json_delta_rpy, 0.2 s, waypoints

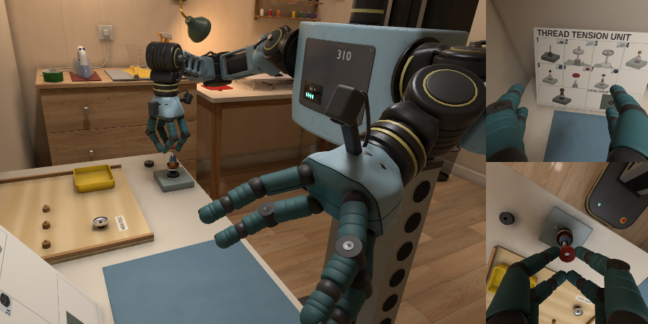R 374 -279 112, 0 1 -100, -50 86 1, 17, tips 19 -16 131, 19 17 131, -19 6 128, -19 -8 128. L 479 360 250, 88 9 -47, 11 -99 0, 112, tips 19 66 131, 19 -66 131, -19 -66 131, -19 66 131. Base. Camera 603 543 428, -44 -81 -38, -89 46 6

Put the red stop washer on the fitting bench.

{"right": {"position": {"x": 3.8, "y": 18.9, "z": 2.0}, "grip": 0.02, "thumb": {"thumb_x": 0.0, "thumb_y": 7.4, "thumb_z": -2.3}, "index": {"index_x": 0.0, "index_y": -12.0, "index_z": -4.1}, "middle": {"middle_x": 0.0, "middle_y": -1.2, "middle_z": -0.6}, "ring": {"ring_x": 0.0, "ring_y": 1.2, "ring_z": -0.5}}, "left": {"position": {"x": 0.2, "y": 0.0, "z": -0.1}}, "base": {"forward": -0.1, "left": 0.0, "turn_left": 0.0}}
